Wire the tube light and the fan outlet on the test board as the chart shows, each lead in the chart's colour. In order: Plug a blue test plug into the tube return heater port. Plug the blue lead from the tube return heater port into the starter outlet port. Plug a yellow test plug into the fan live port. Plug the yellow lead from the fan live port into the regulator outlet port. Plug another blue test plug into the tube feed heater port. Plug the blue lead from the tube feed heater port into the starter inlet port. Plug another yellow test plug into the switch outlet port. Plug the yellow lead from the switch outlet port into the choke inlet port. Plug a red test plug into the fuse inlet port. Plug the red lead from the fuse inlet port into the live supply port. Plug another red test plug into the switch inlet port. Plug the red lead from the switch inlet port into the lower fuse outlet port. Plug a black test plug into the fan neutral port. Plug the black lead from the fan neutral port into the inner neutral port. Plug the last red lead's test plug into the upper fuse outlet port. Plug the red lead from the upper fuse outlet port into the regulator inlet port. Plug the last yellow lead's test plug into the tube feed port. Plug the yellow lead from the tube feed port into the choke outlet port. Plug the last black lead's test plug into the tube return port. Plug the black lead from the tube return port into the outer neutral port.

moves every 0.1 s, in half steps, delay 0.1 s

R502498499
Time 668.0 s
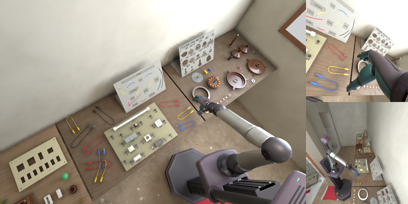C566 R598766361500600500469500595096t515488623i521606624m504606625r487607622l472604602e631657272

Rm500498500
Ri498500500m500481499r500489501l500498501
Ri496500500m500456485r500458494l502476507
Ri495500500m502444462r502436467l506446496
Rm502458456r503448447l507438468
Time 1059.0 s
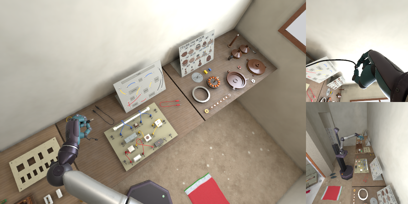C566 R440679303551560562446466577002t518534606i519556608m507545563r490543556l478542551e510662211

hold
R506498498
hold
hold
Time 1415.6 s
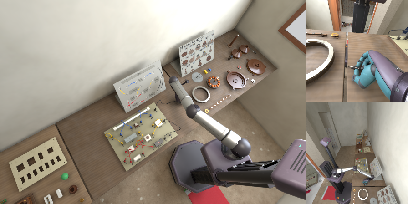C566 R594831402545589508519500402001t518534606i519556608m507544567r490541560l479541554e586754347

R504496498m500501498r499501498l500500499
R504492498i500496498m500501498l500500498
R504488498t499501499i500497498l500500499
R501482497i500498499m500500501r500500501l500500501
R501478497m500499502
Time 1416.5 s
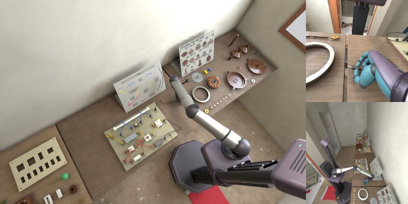C566 R594827402545589508519500402001t517534606i519556608m507544567r490542560l478541554e585752346

hold
R502494499i501496498m500500501r500499501
R504488498t501504498i501494497m500501500r500500499
R504482498t501505498m500501498r500501498l500500498
R504480498t501506498i501493497m500500497r500501497
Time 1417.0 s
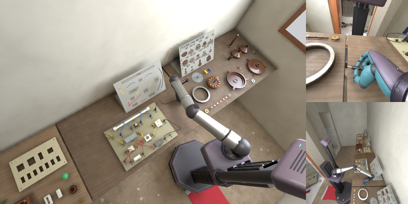C566 R594826402545589508519500402001t518534606i519556608m507544567r490541560l478541554e585751346

R502480499m500500497l500501498
R502484499t500506497r500501498
R502488499m500501498l500501499
hold
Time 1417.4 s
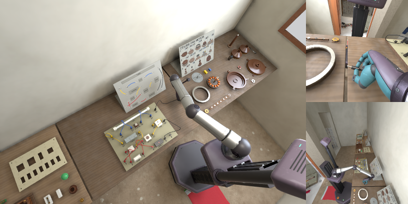C566 R594823402545589508519500402001t518534606i519555608m507544564r490543557l478542552e584749345

hold
hold
R502488490499502507500
R500476480497504514500
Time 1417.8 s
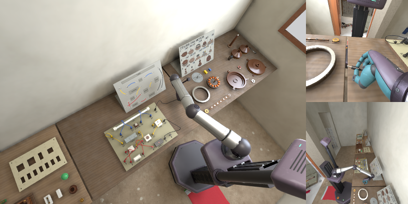C566 R594822402544589508519500402001t518534606i519555608m507545563r490543556l478542551e584748345

R498456466498508525500
R496444454496508532500
R496440445494510537500
R496444441495510539500
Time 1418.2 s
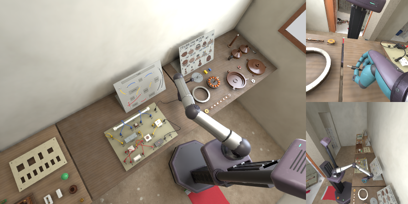C566 R593815395529595505515500401001t518534606i519555608m507545563r490543556l478542551e579736339

R496452441495510539500t501507497i502493496
R494458440495510539500
R491464439495510539500
R490466437495510539500i500493496
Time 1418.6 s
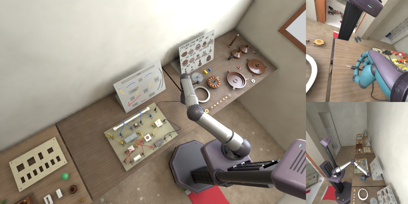C566 R591808387510599502509501400001t518534607i520555608m507545563r490543556l478542551e578725334

R490468437498510540500i500494496
R490468437498510540500
R490470435498510540500
R489472433498510540500
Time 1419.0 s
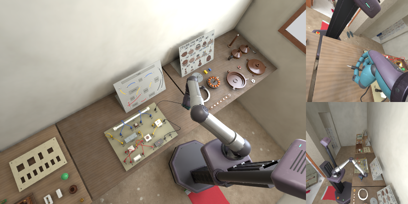C566 R587803375484599500503501400001t518534607i519555608m507545563r490543556l478542551e580709327

R489476433499510539500
R486478432499510539500t501507496i501493496
R483480431499510539500i501494497
R481482430500510541500
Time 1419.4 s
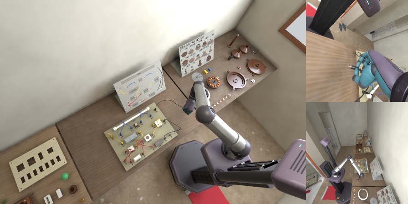C566 R584799364463593502497501400001t518534606i519555608m507545563r490543556l478542551e584699322

R478488429502510540500
R477494427502510540500t500506497e517466480
R473498427504512540500
R470500426504512540500
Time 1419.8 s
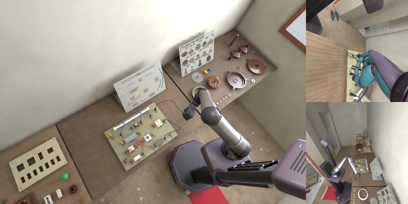C566 R579797352443582506491501400001t518534606i520555608m507545563r490543556l478542551e587692318

R466502425504512540500
R463508424503512538500
R459512424505514537500
R457516425507514536500t500507496i500493496e489510494
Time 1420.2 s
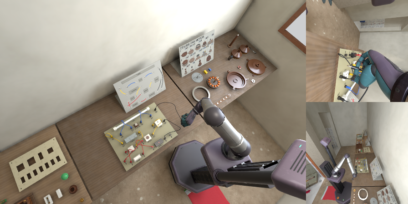C566 R572798341427567513483500401001t518534606i520555608m507545563r490543556l478542551e589689317

R452520425506514534500t501509495i501492495
R449526426507512532500t501510495i501491495
R447534431506510528500t501509496
R447542438506508524500t501510495
